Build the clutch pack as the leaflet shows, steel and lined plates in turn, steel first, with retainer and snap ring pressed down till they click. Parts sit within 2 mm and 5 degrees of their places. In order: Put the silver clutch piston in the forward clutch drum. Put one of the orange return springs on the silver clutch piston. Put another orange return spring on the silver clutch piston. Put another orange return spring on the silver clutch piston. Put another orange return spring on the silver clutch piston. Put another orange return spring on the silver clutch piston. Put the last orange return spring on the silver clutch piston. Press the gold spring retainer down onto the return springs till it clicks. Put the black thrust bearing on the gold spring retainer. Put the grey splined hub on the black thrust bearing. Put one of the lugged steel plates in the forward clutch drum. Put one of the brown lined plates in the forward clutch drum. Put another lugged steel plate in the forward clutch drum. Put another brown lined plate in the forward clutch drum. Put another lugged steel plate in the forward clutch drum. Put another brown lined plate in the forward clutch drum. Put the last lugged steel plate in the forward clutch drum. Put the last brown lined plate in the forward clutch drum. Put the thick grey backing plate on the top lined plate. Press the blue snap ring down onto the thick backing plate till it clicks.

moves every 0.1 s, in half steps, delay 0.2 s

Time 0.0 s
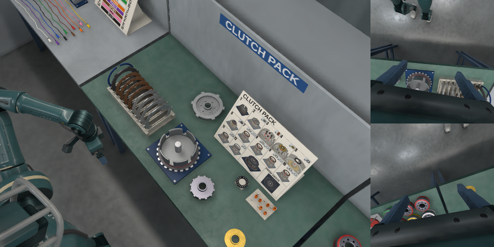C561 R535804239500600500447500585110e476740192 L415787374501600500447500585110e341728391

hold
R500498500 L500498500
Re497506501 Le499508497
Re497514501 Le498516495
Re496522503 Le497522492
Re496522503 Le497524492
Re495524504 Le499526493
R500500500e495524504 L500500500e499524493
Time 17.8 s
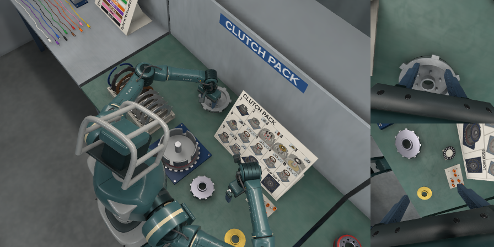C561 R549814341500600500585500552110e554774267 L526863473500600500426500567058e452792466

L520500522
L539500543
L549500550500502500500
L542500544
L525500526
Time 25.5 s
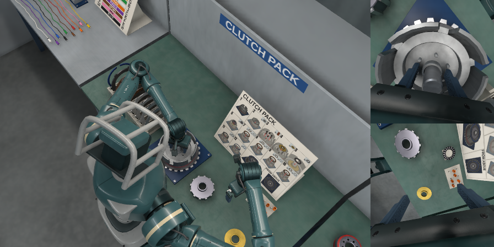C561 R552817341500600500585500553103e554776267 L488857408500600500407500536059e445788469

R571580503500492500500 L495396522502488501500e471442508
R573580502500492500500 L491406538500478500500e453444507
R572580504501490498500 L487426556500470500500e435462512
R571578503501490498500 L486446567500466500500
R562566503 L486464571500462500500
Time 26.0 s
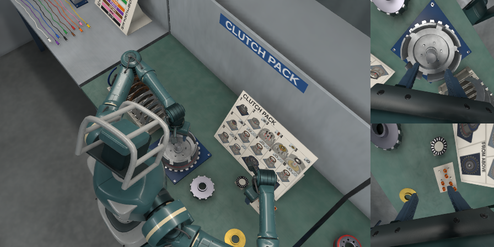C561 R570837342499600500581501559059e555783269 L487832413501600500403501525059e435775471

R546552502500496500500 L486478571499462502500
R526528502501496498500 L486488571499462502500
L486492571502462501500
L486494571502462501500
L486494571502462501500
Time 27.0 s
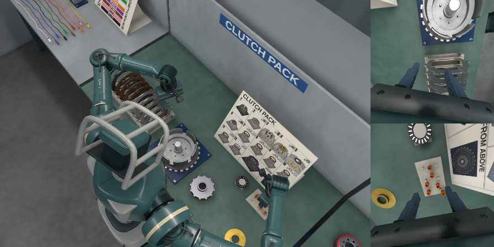C561 R582850342500600500578499563058e557786272 L479823451500600500409500458059e406778472

L486494571501464498500
L486492571500462500500e482498495
L486492571500462500500e482496495
L487494570502462501500
L486494571502462501500
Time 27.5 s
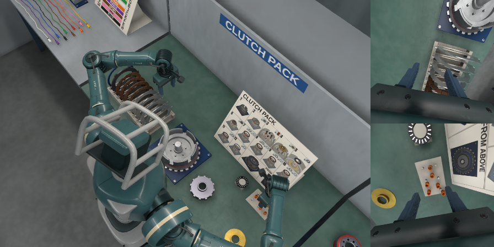C561 R582850342500600500578500563058e557786272 L475821470500600500429500429059e400778470

L486494571500462500500
L487494570500464500500
L488494559502470501500
L490496545502476501500
L494498524
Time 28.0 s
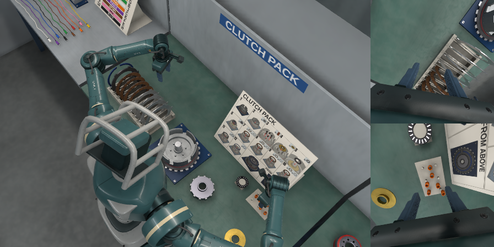C561 R582850342500600500578499563058e557786272 L471819488500600500457500410059e399779470

L500500509501496498500
hold
hold
R511514501500504500462
R520528501499510502500
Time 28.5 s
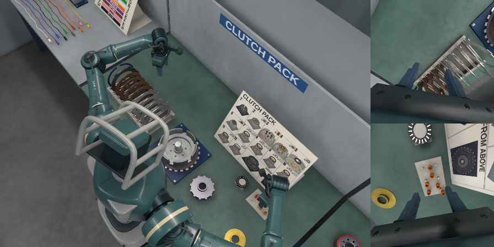C561 R582850342500600500578500563058e557786272 L470819493500600500464501407059e400779470

R523536499499512502500
R521538499500510500500e506506514
R514540498 L498498499e500498500
R506538501501504498500 Le500494500
R501540498 L500500500
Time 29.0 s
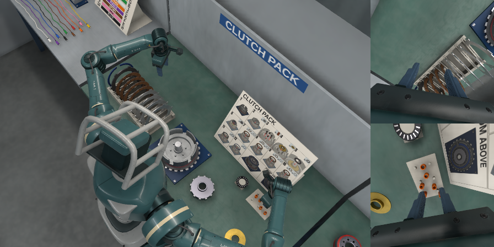C561 R586858342499600500582500557023e558788275 L470819493500600501464501407059e399779470

R500538500
R500524500
hold
hold
hold
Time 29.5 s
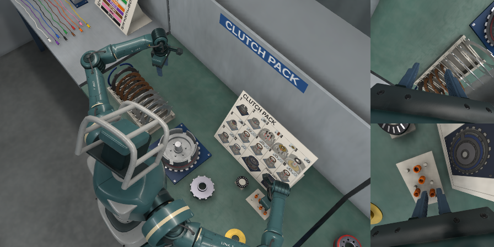C561 R587867342500600500583500556020e558790276 L470819493500600501464501407059e399778470

R500500500500500500488
hold
hold
hold
hold
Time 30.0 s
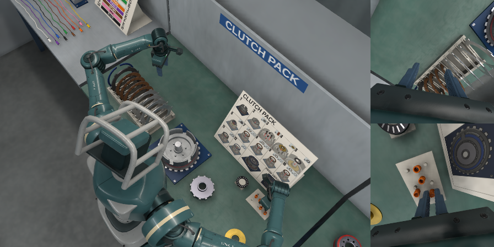C561 R587867342500600500583500556012e558790276 L470819493500600501464501407059e399778470

hold
R500470500
R496442503
R477428518
R453436534
R431454550500498500500
R419472557499496502500
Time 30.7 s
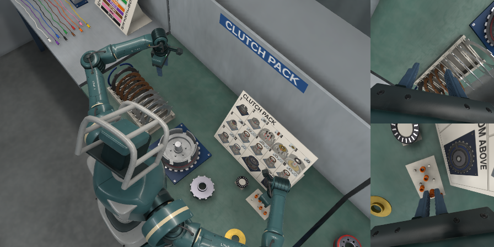C561 R582854346500600500583500556012e558786275 L470819493500600501464501407059e399778470

R414480561
R413482563500498500500
R412482562
R412482561500498500500
R414480561e510488568
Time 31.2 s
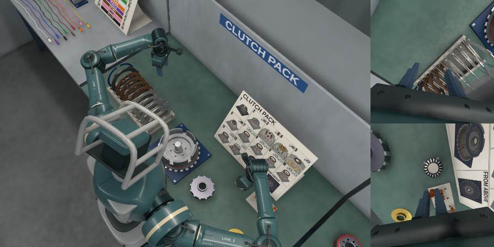C561 R559848361500600500582500557012e561785287 L470819493500600501464501407059e399778470

R414480561502498501500e506484575
R414480561
R412480561500498500500
R412482562500496500500
R413484563
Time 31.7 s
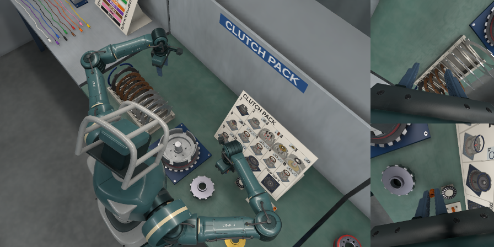C561 R536842377500600500581500559012e563782307 L470819493500600501464501407059e399778470

R414486561
R412488561501498503500
R412492562
R412498562500498500500e459492593
R412502562
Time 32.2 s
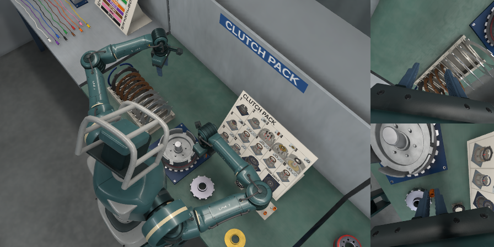C561 R513839393500600499580501560012e556781332 L470819493500600501464501407059e399778470

R412502562502496501500
R412502562
R415504560
R426504552
R444502539501498498500
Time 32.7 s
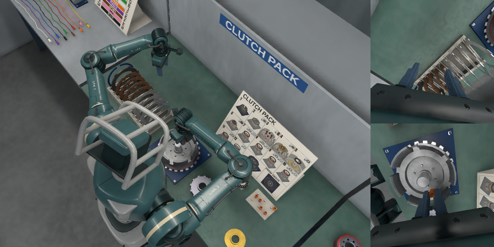C561 R490840410500600499578501562012e541781355 L470819493500600501464501407059e399779470

R468500522
hold
hold
hold
hold
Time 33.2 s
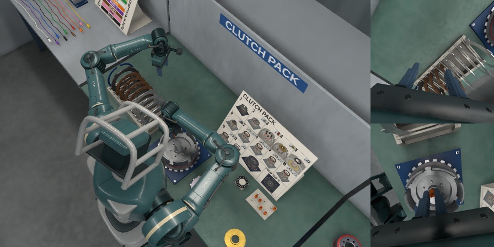C561 R482840415500600500578500563012e534781362 L470819493500600501464501407059e399779470

R496524498
R495546497501500503500
R496556498
R500554500
R500548500
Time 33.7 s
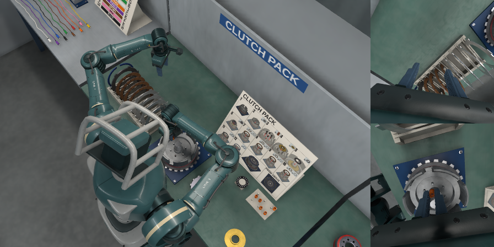C561 R482848415499600500578501563012e535785362 L470819493500600501464501407059e399779470

R500540500
R500530500
R500524500
R500514500
hold
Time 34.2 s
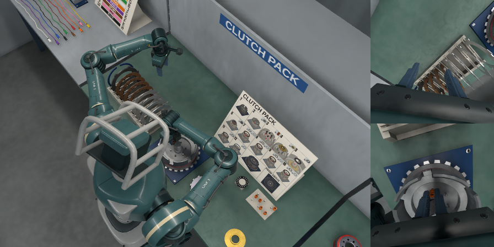C561 R482857415499600500578501563012e534790362 L470819493500600501464501407059e399779470

hold
R500500500500500500515
R500500500500500500508
hold
hold
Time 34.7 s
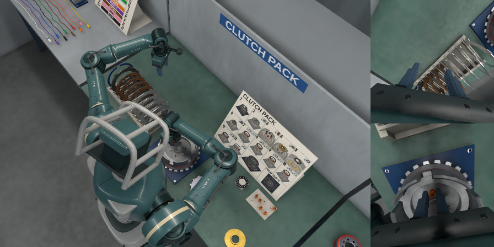C561 R482858415499600500578501563020e534790362 L470819493500600501464501407059e399779470

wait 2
R499470502
R501438498
R514422489
R534426477
R560454459498498499500
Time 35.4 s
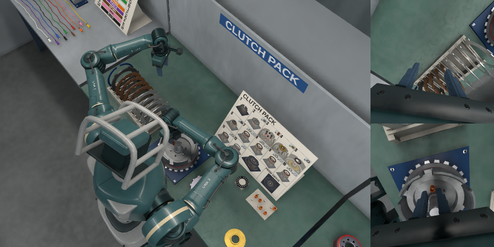C561 R483848414499600500578500563020e536785361 L470819493500600501464501407059e399779470

R580484445
R590500439500498500500
R591502437500498500500
R589502436498496499500
R588504438
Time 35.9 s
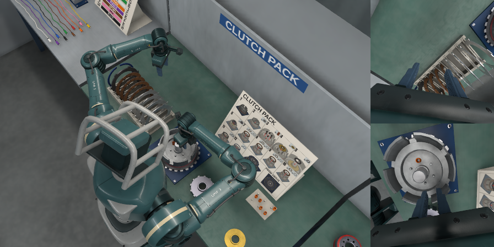C561 R503842400500600501577500564020e551781343 L470819493500600501464501407059e399779470

R590508439
R591510437500498500500
R589512436
R588514438498498499500
R588518438498498499500
